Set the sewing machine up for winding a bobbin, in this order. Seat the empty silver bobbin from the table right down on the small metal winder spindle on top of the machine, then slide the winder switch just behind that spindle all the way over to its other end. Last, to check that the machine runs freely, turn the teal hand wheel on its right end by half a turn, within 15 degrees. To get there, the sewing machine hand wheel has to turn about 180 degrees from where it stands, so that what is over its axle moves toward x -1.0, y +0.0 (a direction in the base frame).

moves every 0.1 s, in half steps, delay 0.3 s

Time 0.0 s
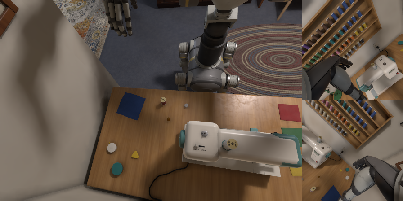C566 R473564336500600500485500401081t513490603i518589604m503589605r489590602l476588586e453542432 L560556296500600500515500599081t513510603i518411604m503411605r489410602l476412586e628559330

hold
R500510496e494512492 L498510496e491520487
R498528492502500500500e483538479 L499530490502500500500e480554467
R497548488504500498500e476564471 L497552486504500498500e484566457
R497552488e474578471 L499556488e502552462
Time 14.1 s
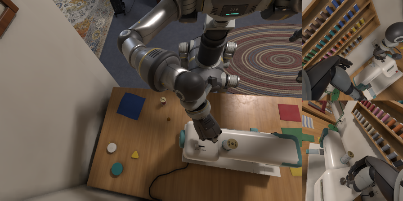C566 R523624270500600501552500414014t512526604i519553605m505553605r492536547l482535543e461599348 L560568295499600500515500599081t513510603i518411604m503411605r489410602l476412586e628572321

hold
hold
hold
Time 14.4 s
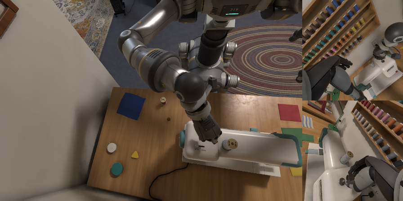C566 R523624270500600500552500414014t512526604i519553605m505553605r492536547l482535543e461599348 L560568295499600500515500599081t513510603i518411604m503411605r489410602l476412586e628572321

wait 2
R500512502
R500522502e494504506
R500526502
R500518502
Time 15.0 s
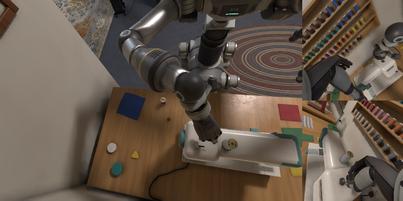C566 R523625270500600500552500414014t512526604i519553605m505553605r492536547l482535543e461599348 L560568295499600500515500599081t513510603i518411604m503411605r489410602l476412586e628572321

R500516500
R500512500
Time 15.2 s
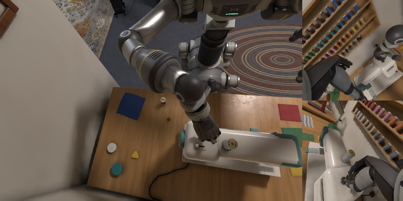C566 R523628270500600500552500414014t512526604i519553605m505553605r492536547l482535543e461600349 L560568295499600500515500599081t513510603i518411604m503411605r489410602l476412586e628572320

R500514500
R500514500
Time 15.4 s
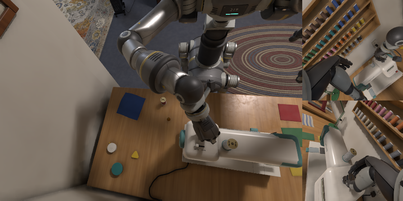C566 R523630270500600500552500414014t512526604i519553605m505553605r492536547l482535543e460600349 L560568295499600500515500599081t513510603i518411604m503411605r489410602l476412586e628572320

R500512500
R500510500
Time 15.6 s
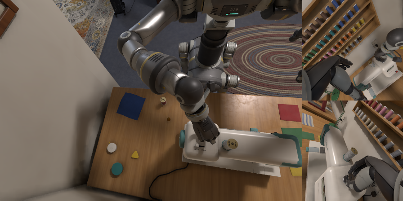C566 R523631270500600500552500414014t512526604i519553605m505553605r492536547l482535543e460601349 L560568295499600500515500599081t513510603i518411604m503411605r489410602l476412586e628572320

R500510500
hold
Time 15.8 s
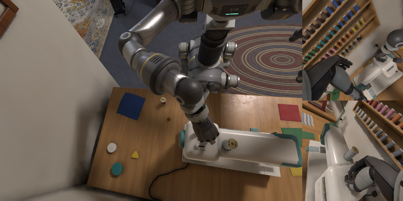C566 R523632270500600500552500414014t512526604i519553605m505553605r492536547l482535543e460602349 L560568295499600500515500599081t513510603i518411604m503411605r489410602l476412586e628572320

R500504500
hold
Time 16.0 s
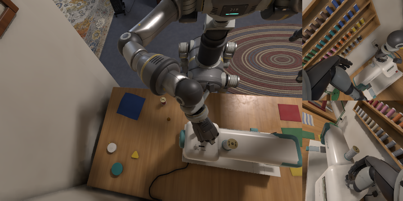C566 R523633270500600500552500414014t512526604i519553605m505553605r492536547l482535543e460602349 L560568295499600500515500599081t513510603i518411604m503411605r489410602l476412586e628572321

hold
R500500500t501506499i500497499m500497499
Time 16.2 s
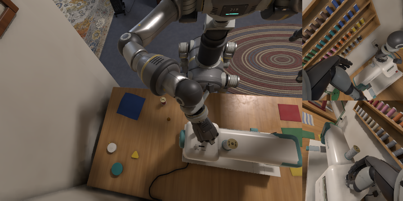C566 R523634270500600500552500414014t512526604i519553605m505553605r492536547l482535543e460602349 L560568296499600500515500599081t513510603i518411604m503411605r489410602l476412586e628572321

R500498500t500502500i500499500m500499500
Rt500499500i500501500m500501500
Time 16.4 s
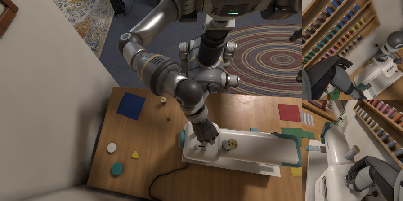C566 R523634270500600500552500414014t512526604i520553605m505553605r492536547l482535543e460603349 L560568295499600500515500599081t513510603i518411604m503411605r489410602l476412586e628572321

R500496500
R500486500i500501500m500501500
R498476500t500499500i500501500m500501500
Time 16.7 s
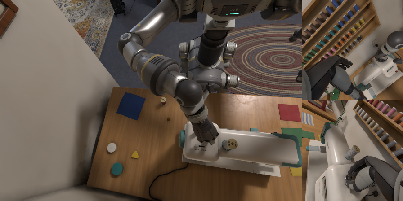C566 R523633270500600500552500414016t512525605i520554605m505554605r492536547l482535543e460602349 L560568295499600500515500599081t513510603i518411604m503411605r489410602l476412586e628572320

R484470495t500497500i500503500m500503500
R469468488t500493500i500506500m500506500r500500501l500499502
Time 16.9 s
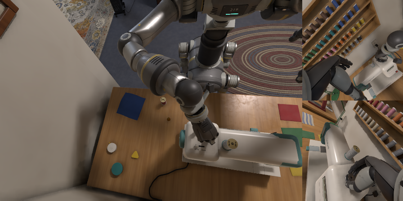C566 R523632270500600500552500414017t512525604i520554605m505555605r492536547l482535543e460602349 L560568295499600500515500599081t513510603i518411604m503411605r489410602l476412586e628572320

R453480483
R443496481t501496500i500504500r500498505l501498504
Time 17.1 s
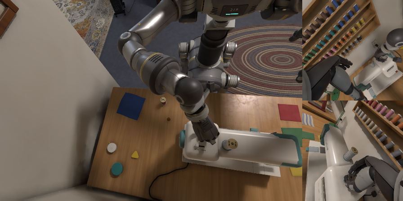C566 R522629270500600500552500414020t512524604i520555605m505556605r492536547l482535543e460601349 L560568296499600500515500599081t513510603i518411604m503411605r489410602l476412586e628572321

R439508479r500499503l500499503e489502511
R443512479l500500503
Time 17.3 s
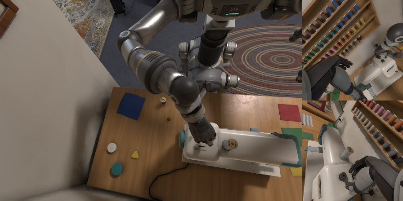C566 R517626268500600500552500414028t512519604i520560605m505560605r492536548l481534545e460600350 L560568296499600500515500599081t513510603i518411604m503411605r489410602l476412586e628572321

R465522488t500499500m501500500r500500502l500500501
R486534495l500500501
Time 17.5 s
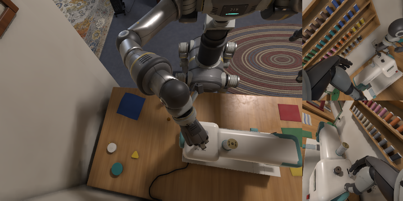C566 R510627266500600500552500414031t512518604i520561605m505561605r492534551l482533547e458601351 L560568295499600500515500599081t513510603i518411604m503411605r489410602l476412586e628572321

R498530498l500500501
R502518498r500500502
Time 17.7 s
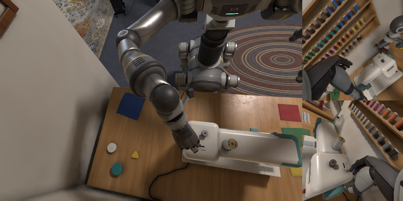C566 R506629265500600500552500414031t513518604i520561605m505561605r492535552l482533548e458602351 L560568296499600500515500599081t513510603i518411604m503411605r489410602l476412586e628572321

R502506500r500499502l501499501
hold
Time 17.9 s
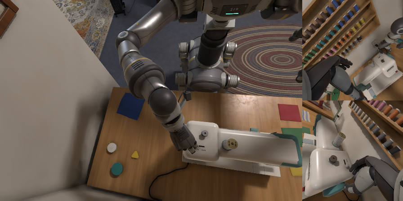C566 R506633264500600500552500414032t513517604i520561605m506561605r492534553l481533549e457603352 L560568295499600500515500599081t513510603i518411604m503411605r489410602l476412586e628572321

hold
hold
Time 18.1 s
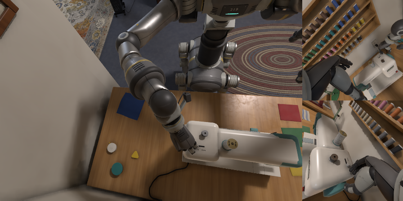C566 R506634264500600500552500414032t512517604i520561605m506561605r492534554l482533549e457604352 L560568295499600500515500599081t513510603i518411604m503411605r489410602l476412586e628572321

R506500498
R514500499
R520500497
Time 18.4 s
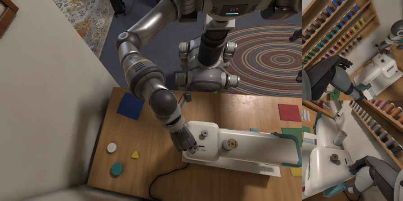C566 R506634264500600500552500414032t512517604i520561605m506561605r492533555l482532550e457604352 L560568295499600500515500599081t513510603i518411604m503411605r489410602l476412586e628572321

R520500497
R520500497
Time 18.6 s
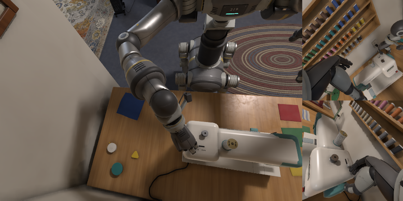C566 R507634264500600500552500414032t512517604i520561605m506561605r492533555l482532550e458604351 L560568295499600500515500599081t513510603i518411604m503411605r489410602l476412586e628572321

R522500497
R520500497
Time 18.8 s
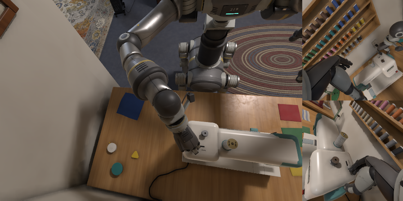C566 R509634264500600500552500414031t512517604i519560605m506561605r492533555l482532550e459604350 L560568295499600500515500599081t513510603i518411604m503411605r489410602l476412586e628572321

R514500497i501502500
R508500498
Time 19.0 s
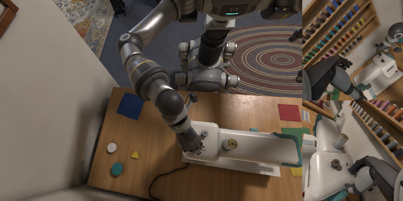C566 R511634264500600500552500414031t512517604i519560605m506561605r492533555l482532550e460604349 L560568295500600500515500599081t513510603i518411604m503411605r489410602l476412586e628572321

hold
R498500500i501502501
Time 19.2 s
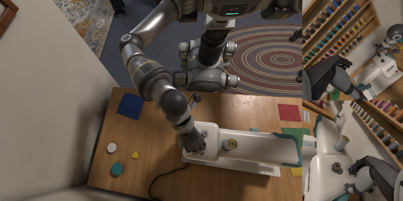C566 R513634263500600500552500414031t512517604i520561605m506561605r492533555l482532550e461604348 L560568295499600500515500599081t513510603i518411604m503411605r489410602l476412586e628572321

R490498501i501503501
R482490503
R478480505i500501500
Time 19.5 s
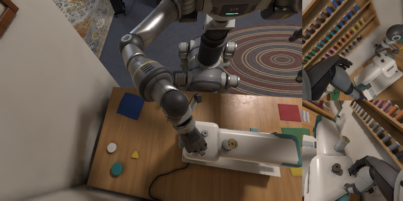C566 R513634263500600500552500414031t512517604i520560605m506561605r492533555l482532550e461604348 L560568295500600500515500599081t513510603i518411604m503411605r489410602l476412586e628572321

R486484503i499499499
R496494500
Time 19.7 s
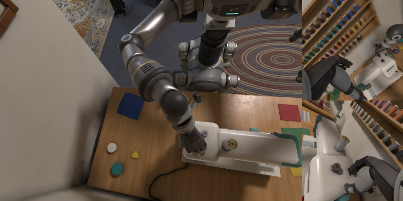C566 R512633263500600500552500414032t512517604i521562606m506561605r492533555l482532550e460603349 L560568295499600500515500599081t513510603i518411604m503411605r489410602l476412586e628572321

R500500498i500499500
hold
